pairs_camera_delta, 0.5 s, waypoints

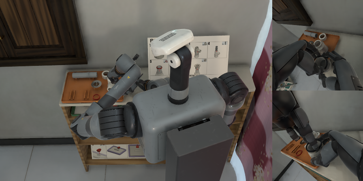R -69 -10 1686, -79 48 37, -16 -75 64, 52, tips 17 14 124, 27 81 125, 6 83 124, -14 43 57. L -81 -42 1657, 24 65 72, 81 27 -52, 41, tips 16 -17 124, 26 -74 125, 6 -74 124, -14 -42 56. Base. Camera 1325, -6 -65 -75

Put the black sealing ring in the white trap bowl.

R: position x=+0 y=+0 z=+0 grip=-15 thumb thumb_x=+3 thumb_y=+35 thumb_z=-9 index index_x=+0 index_y=-16 index_z=-2 middle middle_x=+0 middle_y=-22 middle_z=-7 ring ring_x=+0 ring_y=+0 ring_z=+0 | L: position x=+1 y=+4 z=+6 grip=-15 thumb thumb_x=+1 thumb_y=-10 thumb_z=-1 index index_x=+0 index_y=+4 index_z=-1 middle middle_x=+0 middle_y=+4 middle_z=-1 ring ring_x=+0 ring_y=+0 ring_z=+0 | base forward=+0 left=+0 turn_left=+0.0
